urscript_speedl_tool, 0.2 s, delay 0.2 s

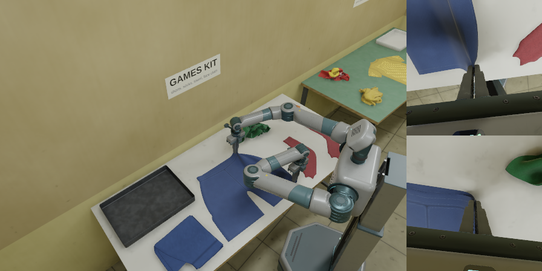R 134 1567 1442, 0 100 -1, 79 0 61, 5. L 479 1536 1156, 0 100 0, 79 0 62, 4. Base. Camera 1625, -4 70 72, 100 6 0

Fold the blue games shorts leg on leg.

speedl(in_tool([0.003, -0.034, -0.051, 0.00, 0.00, 0.00]), a=5) # right
rq_move(255) # right
speedl(in_tool([-0.001, -0.076, -0.092, 0.00, 0.00, 0.00]), a=5) # left
rq_move(244) # left
set_base([0.000, 0.000, 0.00])
